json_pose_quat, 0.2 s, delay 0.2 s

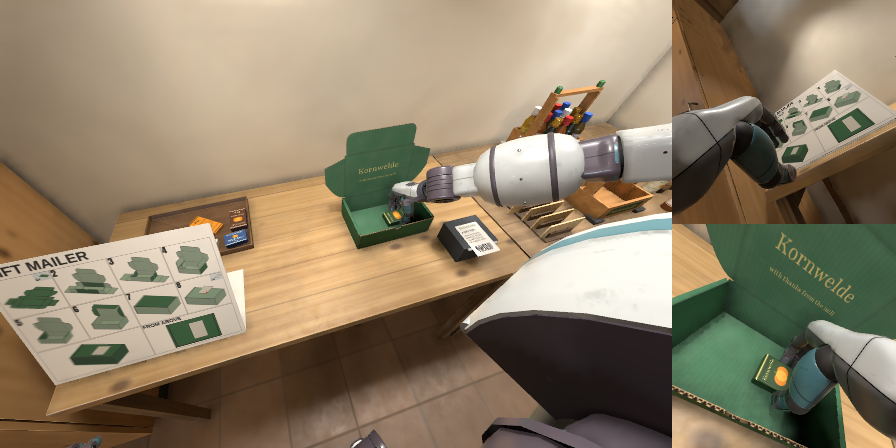R 536 -567 808, 0 0 -100, 95 -31 0, 49, tips 21 23 153, 30 92 154, 6 92 154. L 386 319 848, 85 -18 -50, -49 11 -86, 44, tips 21 -26 153, 30 -90 155, 6 -90 155. Base. Head -35 49. Camera 173 -44 1450, 53 -37 -76, -57 -82 0
{"right": {"position": [0.536, -0.567, 0.808], "rotation": [0.000, -0.808, -0.589, -0.002], "gripper": 0.049, "thumb": [0.021, 0.023, 0.153], "index": [0.030, 0.092, 0.154], "middle": [0.006, 0.092, 0.154]}, "left": {"position": [0.386, 0.319, 0.848], "rotation": [0.314, -0.545, 0.674, -0.387], "gripper": 0.044, "thumb": [0.021, -0.026, 0.153], "index": [0.030, -0.090, 0.155], "middle": [0.006, -0.090, 0.155]}, "base": [0.000, 0.000, 0.000], "head": [-0.610, 0.862]}

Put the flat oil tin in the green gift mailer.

{"right": {"position": [0.535, -0.566, 0.803], "rotation": [0.003, -0.808, -0.589, 0.000], "gripper": 0.051, "thumb": [0.021, 0.022, 0.153], "index": [0.030, 0.093, 0.154], "middle": [0.006, 0.093, 0.154]}, "left": {"position": [0.387, 0.319, 0.848]}}
